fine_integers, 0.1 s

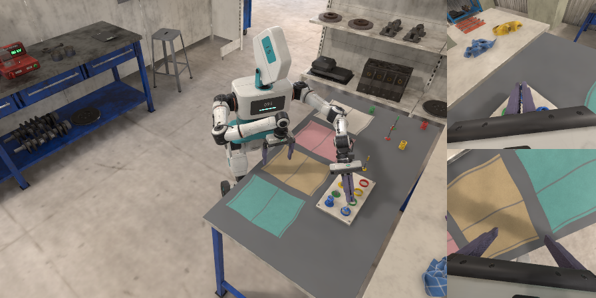R 438 -52 921, 0 0 -100, 0 -100 0, 128. L 792 148 950, 70 -8 -71, -11 -99 1, 6. Base. Camera 1481 -597 2052, -72 18 -67, 26 96 -2
43755,-5179,92143,31415,0,2,12800,79246,14799,94990,28557,-1505,11857,565,0,0,0

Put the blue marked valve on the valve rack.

43749,-5184,92135,31412,-5,5,12800,79245,14800,94489,28555,-1504,11864,329,0,0,1
